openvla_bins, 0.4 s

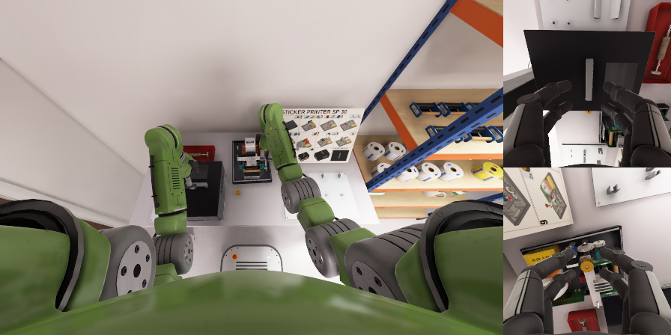R 73 -67 835, 1 51 86, -15 85 -50, 36, tips 19 -26 147, 18 26 147, -18 27 147, -18 -27 147. L -252 46 700, 0 50 87, 0 -87 50, 46, tips 18 31 147, 18 -31 147, -18 -31 146, -18 31 147. Base. Head 0 60. Camera 827, 0 -50 -87

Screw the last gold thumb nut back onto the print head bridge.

129 126 125 128 128 128 74 128 128 128 128 128 128 128 128 128 128 128 128 128 128 128 128 128 128 94 128 128 128 128 128 128 128 128 128 128 128 128 128 128 128 128 128
